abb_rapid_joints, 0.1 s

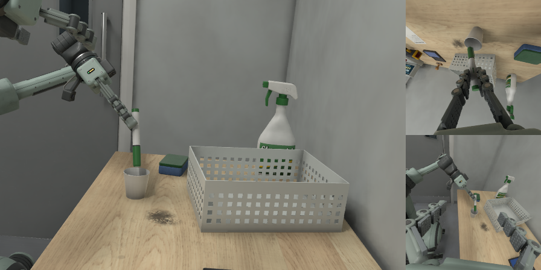R joints 87 59 -24 99 -53 90 -12, 443 -196 351, 26 87 -42, 96 -28 2, 116. L joints 111 43 -75 124 -102 81 -86, 529 41 170, 68 -29 -67, 0 92 -40, 15. Torso joints 230. Camera 684 -923 393, 2 97 -24, 100 0 8
T_ROB_R: MoveAbsJ [87.3,58.8,-23.7,99.3,-52.6,89.6,-12.0], vmax, fine, tool0;
T_ROB_R: g_MoveTo 116.0;
T_ROB_L: MoveAbsJ [111.1,42.9,-75.1,123.9,-102.1,81.3,-86.0], vmax, fine, tool0;
T_ROB_L: g_MoveTo 15.5;
Set_torso [230.2];

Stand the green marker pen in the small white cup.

T_ROB_L: MoveAbsJ [108.6,43.3,-76.6,125.9,-105.7,79.8,-84.4], vmax, fine, tool0;
T_ROB_L: g_MoveTo 0.0;
